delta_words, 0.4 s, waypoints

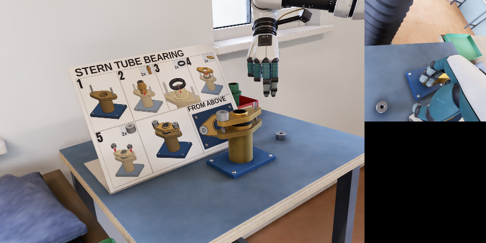R 208 229 818, 0 100 0, -26 0 -97, 40, tips 15 19 124, 24 74 125, 7 74 125, -10 40 66, -21 39 59. Base. Camera 383, -3 34 94, 100 9 0

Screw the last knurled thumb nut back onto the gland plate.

R right 36 down 74 away 16 ccw 3 open 1t500500500i501500500m500500500r500500500l500500500 B500500500
